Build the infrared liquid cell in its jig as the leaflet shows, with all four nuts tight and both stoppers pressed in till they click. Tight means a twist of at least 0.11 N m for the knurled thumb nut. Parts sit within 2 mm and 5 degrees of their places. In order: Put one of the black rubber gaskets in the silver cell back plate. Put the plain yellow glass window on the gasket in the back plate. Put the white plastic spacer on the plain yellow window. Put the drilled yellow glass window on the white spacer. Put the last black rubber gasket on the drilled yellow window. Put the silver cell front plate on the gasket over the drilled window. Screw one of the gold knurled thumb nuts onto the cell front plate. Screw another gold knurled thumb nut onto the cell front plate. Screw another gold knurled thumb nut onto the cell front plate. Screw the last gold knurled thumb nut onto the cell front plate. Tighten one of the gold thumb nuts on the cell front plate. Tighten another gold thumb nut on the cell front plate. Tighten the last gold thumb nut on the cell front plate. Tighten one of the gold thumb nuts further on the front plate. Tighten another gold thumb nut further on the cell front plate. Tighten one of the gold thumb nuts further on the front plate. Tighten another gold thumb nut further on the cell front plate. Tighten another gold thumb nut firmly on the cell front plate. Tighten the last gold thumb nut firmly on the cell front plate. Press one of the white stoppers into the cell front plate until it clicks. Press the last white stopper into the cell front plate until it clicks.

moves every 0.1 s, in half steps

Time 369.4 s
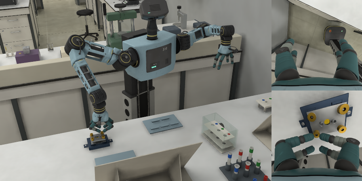C530 R445741565500600503400500496008t519488609i519512609m481513609r481488609e414636612 L634700678500600500419500442112t519566631i519434631m481434631r481566631e614666748

R500498500500504500500t500499500i500500501m500495500r500505500
Ri500501500r500505500
Rm500496500r500505500
R500500502500502500500m500496500r500504500
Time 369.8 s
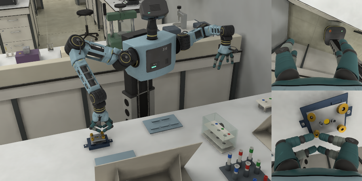C530 R445741565500600503400500497009t519487609i519512609m481508609r481493609e414636612 L634700678500600500419500442112t519566631i519434631m481434631r481566631e614666748

R500500502t500503498i500495497m500497497r500503497
R500500502500504500500t500504498i500494497m500496497r500504496
Rt500504500i500496500m500497500r500502499
R502500500500506500500t500501500i500498499m500498499r500502499
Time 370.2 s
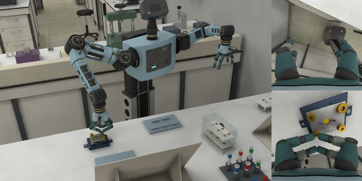C530 R445740565500600503400500499006t519489608i519510609m481507608r481494608e414635612 L634700678500600500419500442112t519566631i519434631m481434631r481566631e614666748

R502500500500518500500t500505496i500492494m500492494r500508494e495508503
R504502501500532500500t500508493i500486488m500487488r500514488
R506502500500544500500t500510492i500484487m500485487r500515486
R508500500500548500500i500484487r500515487
